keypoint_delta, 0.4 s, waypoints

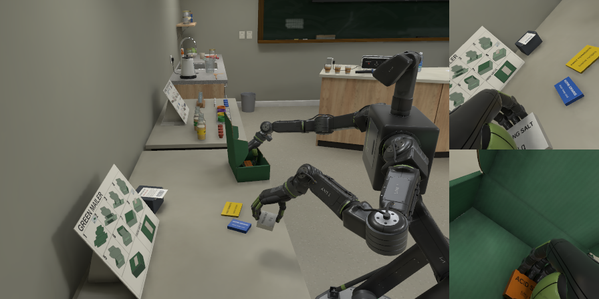R 121 788 1714, 1 100 -5, -99 0 -17, 34, tips 15 21 124, 22 70 126, 3 70 125, -13 70 122, -27 66 109. L 142 666 1020, -12 99 4, 93 12 -35, 49, tips 16 -13 124, 21 -77 125, 4 -77 125, -12 -77 122, -27 -73 109. Base. Camera 1610, 0 38 93, 100 1 0

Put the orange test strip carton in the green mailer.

R500503500485501498514501503t502528492i499484496m501491497r500497499l500500500 L500500500486498505514501495t501470494i500517496m500510498r499502499l500500500 B500500500
